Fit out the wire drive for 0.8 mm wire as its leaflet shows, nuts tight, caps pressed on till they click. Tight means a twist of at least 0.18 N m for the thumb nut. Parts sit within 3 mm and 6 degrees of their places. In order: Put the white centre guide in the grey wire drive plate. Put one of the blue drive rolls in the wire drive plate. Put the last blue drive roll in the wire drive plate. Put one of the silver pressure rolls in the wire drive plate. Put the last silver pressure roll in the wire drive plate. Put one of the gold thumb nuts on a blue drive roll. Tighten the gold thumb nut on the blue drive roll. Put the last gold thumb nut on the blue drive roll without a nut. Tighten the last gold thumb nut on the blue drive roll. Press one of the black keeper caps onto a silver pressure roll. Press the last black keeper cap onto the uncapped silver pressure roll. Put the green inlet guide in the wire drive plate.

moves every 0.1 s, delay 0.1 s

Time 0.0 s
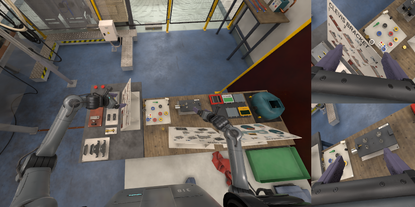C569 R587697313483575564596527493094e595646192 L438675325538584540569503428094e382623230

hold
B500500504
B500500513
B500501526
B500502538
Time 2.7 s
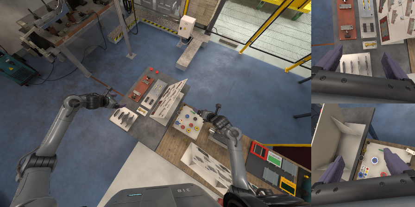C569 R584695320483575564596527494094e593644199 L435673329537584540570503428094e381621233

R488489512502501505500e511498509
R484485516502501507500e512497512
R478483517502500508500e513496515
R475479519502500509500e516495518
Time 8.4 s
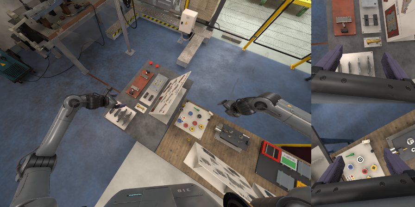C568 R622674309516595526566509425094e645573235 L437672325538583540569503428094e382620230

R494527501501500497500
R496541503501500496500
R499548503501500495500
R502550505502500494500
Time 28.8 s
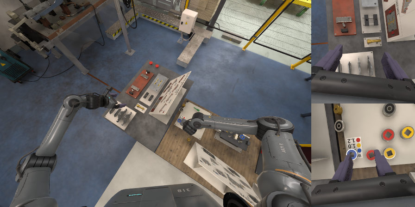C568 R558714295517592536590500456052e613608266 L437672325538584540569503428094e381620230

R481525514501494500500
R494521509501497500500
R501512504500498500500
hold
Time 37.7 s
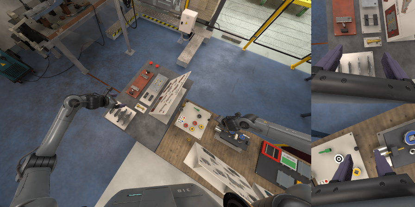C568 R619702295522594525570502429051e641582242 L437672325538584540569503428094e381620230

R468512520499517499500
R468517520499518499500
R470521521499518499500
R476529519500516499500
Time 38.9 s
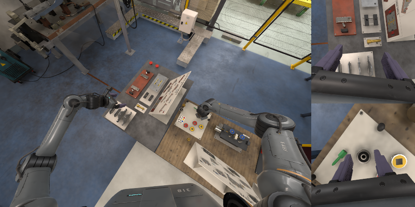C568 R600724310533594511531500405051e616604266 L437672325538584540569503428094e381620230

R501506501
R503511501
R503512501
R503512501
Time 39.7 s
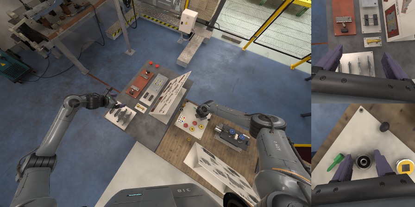C568 R602731311533594511531500405051e613608267 L437672325538584540569503428094e382620230

hold
R500500500500500500460
R500500500500500500460
R500500500500500500460
hold
R500500500500500500460
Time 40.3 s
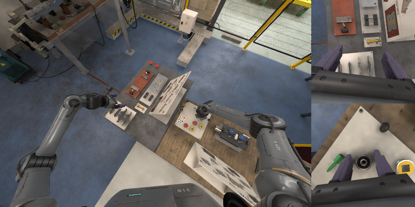C568 R602731310533594511531500405042e613608266 L437672325538584540569503428094e381620230

R500500500500500500461
hold
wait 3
R500490500500501500500
R501479499500503501500e510486501
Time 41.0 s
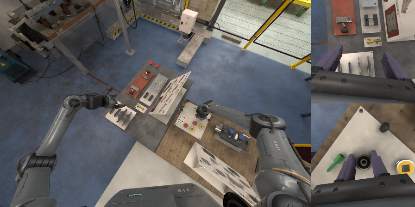C568 R602730310533594511531500405038e614607266 L437672325538584540569503428094e381620230

R506470496500508502500
R511465490500514503500
R516466485501516504500
R520471482500517504500
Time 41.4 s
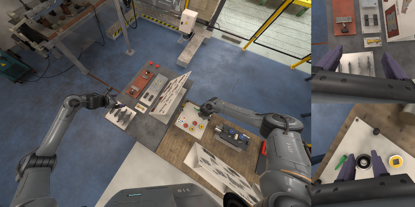C568 R604718308531595507520501402038e621601264 L437672325538583540569503428094e382620230

R522477480500518503500
R522481479500518503500
R523484478499517503500
R524486479499517502500
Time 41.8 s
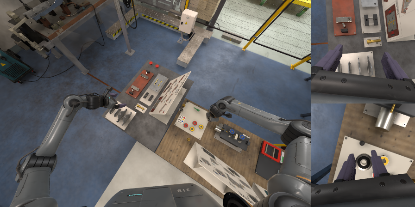C568 R615706298526596499489502401038e634591253 L437672325538583540569503428094e381620230

R523488479499517501500
R523489479499517502500
R523490478499518502500
R524491478499518501500
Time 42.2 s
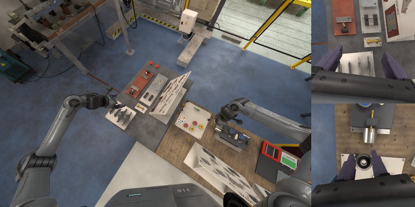C568 R625701289522597492463500407038e639586245 L437672325538584540569503428094e382620230

R523492479499517500500
R523493479499517500500
R524494478498517500500
R524495478498517500500
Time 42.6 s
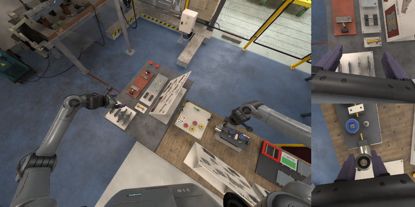C568 R636698279519597484439499420038e643581238 L437672325538584540569503428094e381620230

R524496478498518499500
R525497477498518499500
R526498477498517499500
R527499476498517498500
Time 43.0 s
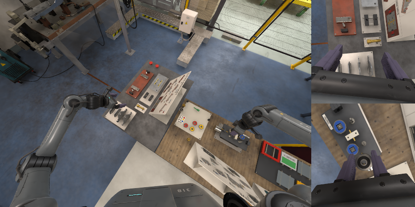C568 R647696269514596477420497440038e645578232 L437672325538584540569503428094e382620230

R527502475498517498500
R528505474497517498500
R528511475497516497500
R525518478497515497500
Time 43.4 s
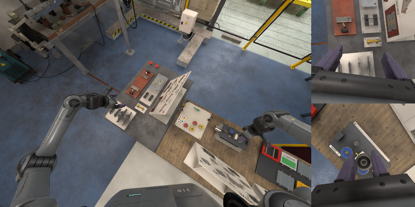C568 R659698257510595470407498463038e646578230 L437672325538584540569503428094e381620230

R515521485498510498500
R506519494499505499500
R502512499500502499500
hold
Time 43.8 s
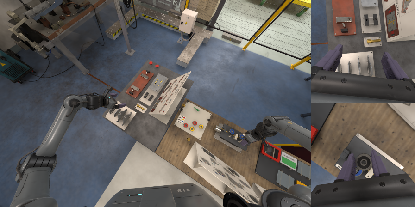C568 R665706252508594466403499476038e644583233 L437672325538584540569503428094e381620230

hold
hold
R500503500
R500507500
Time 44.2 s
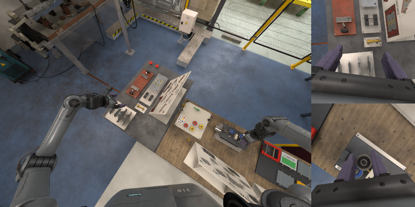C568 R665707252508594466403500476038e644584233 L437672325538584540569503428094e381620230

R499509500
R499509500
R500508500
R501507500e498505507
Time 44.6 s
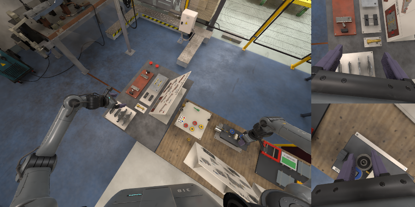C568 R665711252508594466403500476038e643587235 L437672325538584540569503428094e382620230

R500507500
R500506500
R500504499
R500503500
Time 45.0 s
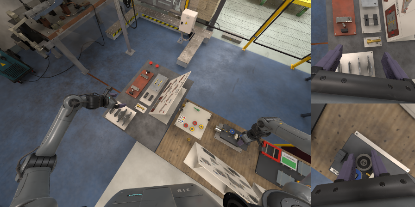C568 R665714252508594466403500476038e642588237 L437672325538584540569503428094e381620230

hold
hold
R500503500500500500514
R500503500500500500506
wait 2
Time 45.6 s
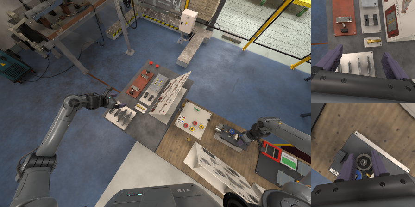C568 R665714252508594466403500476042e642588237 L437672325538584540569503428094e381620230

hold
hold
hold
hold
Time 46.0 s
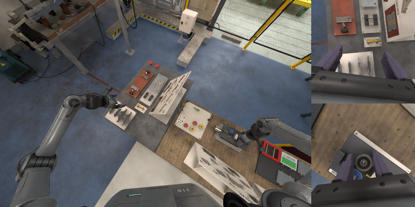C568 R665715252508594466403500476044e642589237 L437672325538584540569503428094e381620230

R500489501
R497478504500500500508
R485475511502499501500
R470477519505498502500
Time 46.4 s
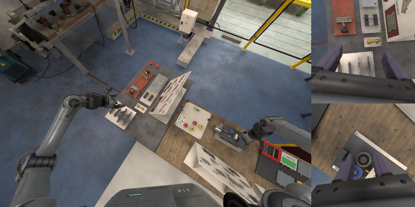C568 R662707255508594468403500476044e644583234 L437672325538583540569503428094e381620230

R460482524506497502500
R456488527507497502500
R455494529507497503500
R454497529508497503500
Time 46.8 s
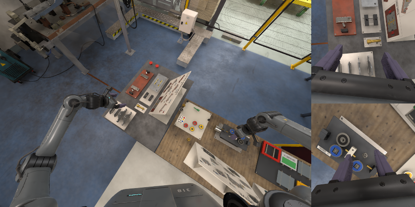C568 R643701266506597478404500471052e645579232 L437672325538584540569503428094e381620230

R453498530509496503500
R454500529508496502500
R454501529509496502500
R453502529509496502500
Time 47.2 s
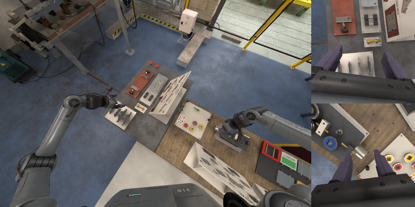C568 R622701280504600492406501465052e644582236 L437672325538584540569503428094e381620230

R454504529509496502500e492510517
R454504531509496502500
R455505531509496502500
R455507529510496502500
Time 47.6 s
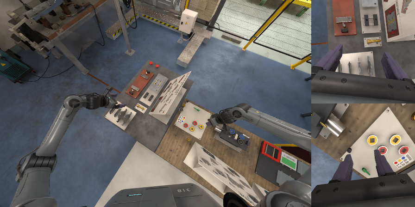C568 R602703293501600506408503460052e639588244 L437672325538584540569503428094e382620230

R455507529510496502500
R456508530509496501500
R457510531509496501500
R456512530509496501500e478518523
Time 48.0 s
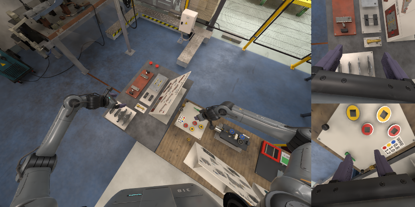C568 R582707306498598520411508455052e632597252 L437672325538584540569503428094e382620230

R458515529508497501500
R459517530508497500500
R463523528507497500500
R470527525507497501500
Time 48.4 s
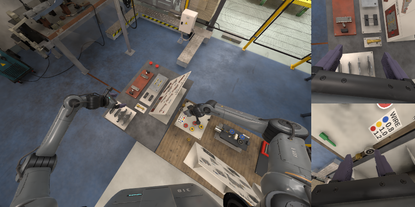C568 R565713318497595530413512452052e623604260 L437672325538584540569503428094e382620230

R483526518505498500500
R494522510
R499513505501500500500
hold
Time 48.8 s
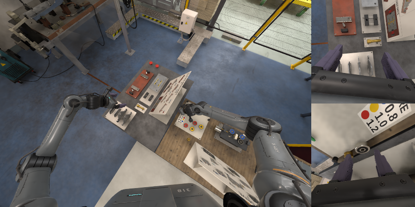C568 R559724325496593535414515451052e611613265 L437672325538584540569503428094e382620230

hold
hold
R500505502501500500500
R500511504
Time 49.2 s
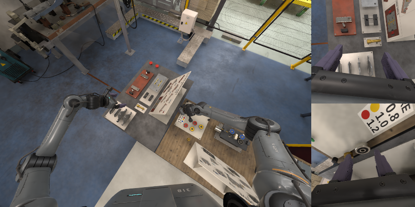C568 R559725326496593536414515451052e611613264 L437672325538583540569503428094e382620230

R500513503501499500500
R500512503
R500510502
R499506502
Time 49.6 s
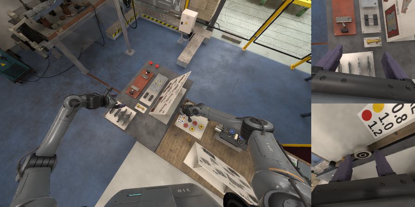C568 R559730327495593537414515451052e608616265 L437672325538584540569503428094e382620230

R500503501
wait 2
R500500500500500500460
R500500501500500500460
R500500501500500500460
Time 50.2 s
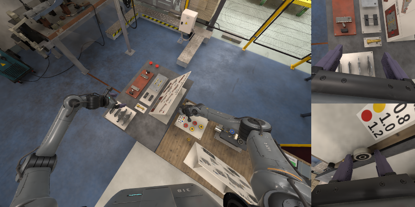C568 R559731327495593537414515451052e607616265 L437672325538584540569503428094e382620230

hold
R500500500500500500460
R500499500500500500490
R500499500500500500490
R500500500500500500490
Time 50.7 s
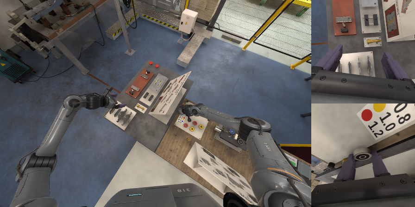C568 R559731328495593537414515451039e607616265 L437672325538584540569503428094e382620230

R500500500
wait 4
R500489500500501500500e505492503
R502477499500503500500
R510467495499508500500
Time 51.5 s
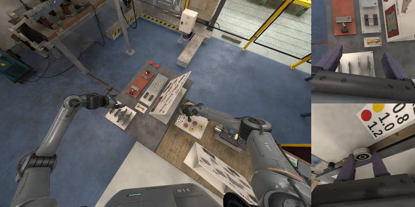C568 R559728327496593537414515452039e610613265 L437672325538584540569503428094e382620230

R519463488499512500500
R528464482500515500500
R534469477500517500500
R536475475500518500500e528481480
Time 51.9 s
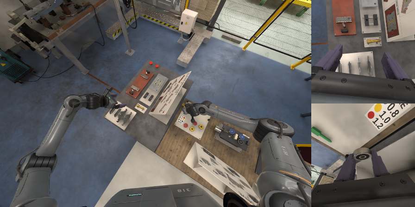C568 R568712321503593537406515470039e623606258 L437672325538583540569503428094e382620230

R537480475500518500500e525482480
R537484475501518500500e523483479
R537486475502518500500
R536488476502518500500
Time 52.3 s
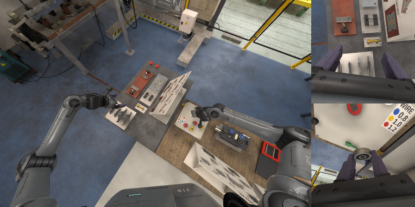C568 R585703310513592536401515497039e634597248 L437672325538583540569503428094e381620230

R536490476502518500500
R536491476503518500500
R536492475504518500500
R536493475504517500500
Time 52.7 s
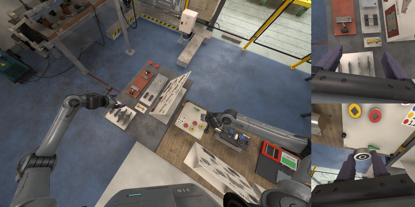C568 R601699299523591535404514525039e641590238 L437672325538583540569503428094e381620230

R537493475504517500500
R538494475505517499500
R537496475505517499500
R538498474506517500500
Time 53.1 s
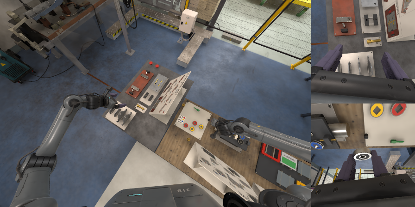C568 R618696288532588534415512551039e645581229 L437672325538583540569503428094e381620230

R540499473506517500500
R542501471507516499500
R542504471507515499500
R541511472507515500500
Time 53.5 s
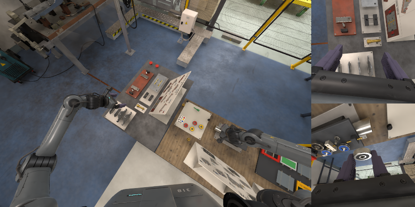C568 R636696275542585533431506572039e648573222 L437672325538583540569503428094e381620230

R537517476506513500500
R522520485504509499500
R508520494503504499500
R501513499501502500500
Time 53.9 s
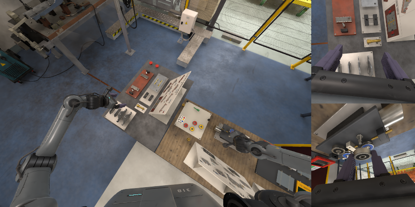C568 R649704267547582532444500583039e647577223 L437672325538584540569503428094e381620230

hold
R500499500500500500500
R500499500
hold
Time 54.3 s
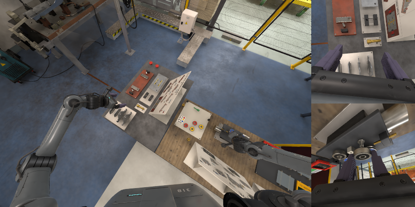C568 R649706266548582532445500583039e647578223 L437672325538584540569503428094e381620230

R500500500
R500504500
R500507500
R499508500
